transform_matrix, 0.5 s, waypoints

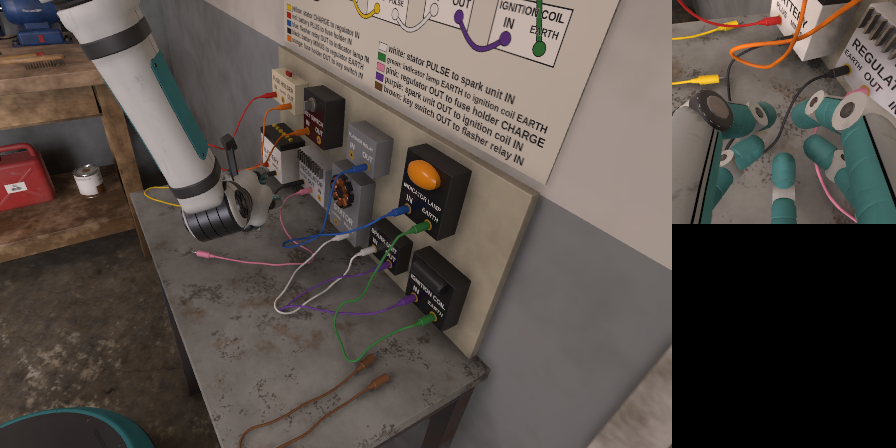R 608 -124 105, 66 60 -46, 28 -76 -59, 30, tips 0 -23 146, 22 -7 146, 14 19 146, -14 19 147, -22 -7 146. Base. Camera 216 -711 553, 59 55 -59, 71 -70 5
matrix: 0.701 0.278 0.657 0.608 -0.259 -0.758 0.598 -0.124 0.664 -0.589 -0.460 0.105; gripper: 0.030; thumb: 0.000 -0.023 0.146; index: 0.022 -0.007 0.146; middle: 0.014 0.019 0.146; ring: -0.014 0.019 0.147; little: -0.022 -0.007 0.146
base: 0.000 0.000 0.000

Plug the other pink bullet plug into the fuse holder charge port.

matrix: 0.589 0.733 0.340 0.563 0.268 -0.574 0.774 -0.116 0.762 -0.365 -0.535 0.096; thumb: 0.000 -0.022 0.146; ring: -0.014 0.019 0.146; little: -0.022 -0.008 0.146
